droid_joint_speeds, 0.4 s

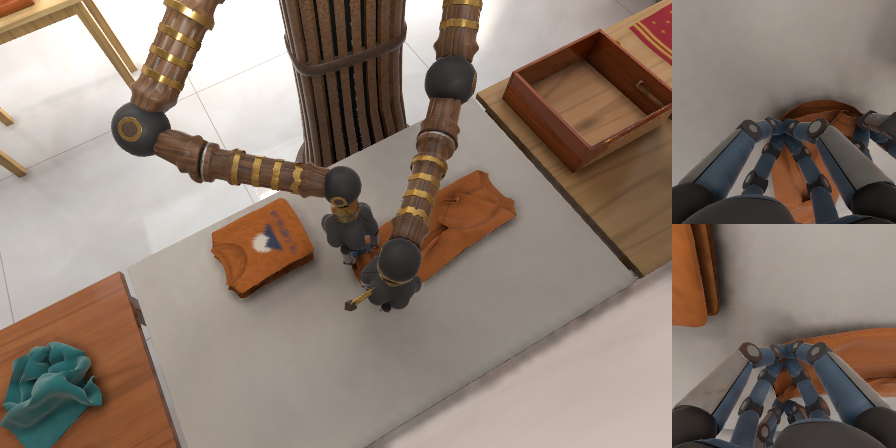R joints 65 62 -116 115 49 -77 3, 543 -238 810, 10 2 -99, 52 85 7, 4, tips 0 -8 178, 9 1 178, -1 15 177, -15 2 177. L joints -29 46 -16 47 16 -94 99, 678 -208 810, -9 -2 -100, -53 -85 7, 0, tips 0 10 179, 9 -2 179, -3 -9 178, -14 -1 172. Torso joints 430. Base. Camera 944 -361 1855, -42 9 -90, 35 93 -7

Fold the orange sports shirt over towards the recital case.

[-0.06, 0.02, 0.06, 0.18, -0.05, -0.16, 0.17, 1.00, 0.000, 0.000, 0.000, 0.000, 0.000, 0.000, 0.000, 0.000, 0.000, 0.000, 0.000, 0.000, 0.11, -0.13, 0.03, 0.40, 0.02, -0.26, -0.03, 1.00, 0.000, 0.000, 0.000, 0.000, 0.000, 0.000, 0.000, 0.000, 0.000, 0.000, 0.000, 0.000, 0.000, 0.000, 0.000, 0.000]
